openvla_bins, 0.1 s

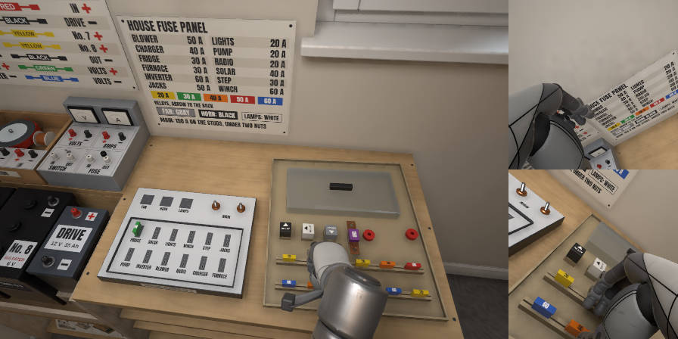R 131 229 639, 2 65 76, 8 -76 65, 28, tips 15 29 134, 26 73 136, 7 73 135, -11 43 71. L -243 -268 359, 3 65 76, -2 76 -65, 104, tips 9 10 133, 25 -112 135, 7 -113 135, -11 -113 131. Base. Camera 711, -3 -65 -76

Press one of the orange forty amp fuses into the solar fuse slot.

129 131 132 128 128 128 69 128 128 128 128 128 128 128 128 128 128 128 128 128 128 128 128 128 128 255 128 128 128 128 128 128 128 128 128 128 128 128 128 128 128
